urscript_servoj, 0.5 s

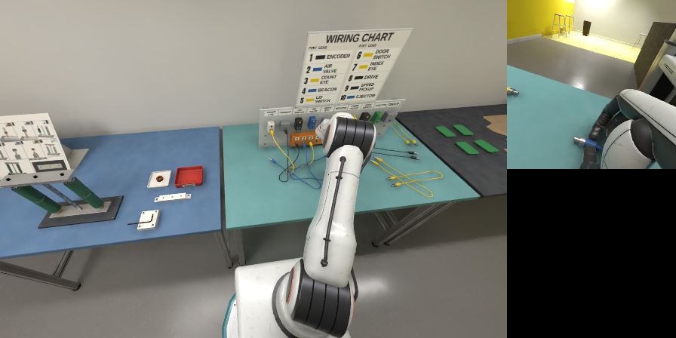R joints 25 53 75 -63 101 145, 514 -391 849, -2 -38 -93, -100 3 0, 1, tips 25 49 155, 26 80 157, 9 63 93, -14 60 83, -31 58 75. Torso joints 530. Base. Head -8 49. Camera 20 144 1594, 65 -9 -75, -14 -99 0
servoj([0.4396, 0.9167, 1.3139, -1.0914, 1.7609, 2.5372])
rq_move(253)
set_thumb([0.025, 0.049, 0.155])
set_index([0.026, 0.080, 0.157])
set_middle([0.009, 0.063, 0.093])
set_ring([-0.014, 0.060, 0.083])
set_little([-0.031, 0.058, 0.075])
set_torso([0.530])
set_base([0.000, 0.000, 0.0000])
set_head([-0.1355, 0.8489])

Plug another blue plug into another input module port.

rq_move(243)
set_thumb([0.025, 0.045, 0.155])
set_index([0.026, 0.085, 0.157])
set_middle([0.009, 0.064, 0.091])
set_ring([-0.015, 0.061, 0.081])
set_little([-0.031, 0.059, 0.074])
set_head([-0.1330, 0.8487])
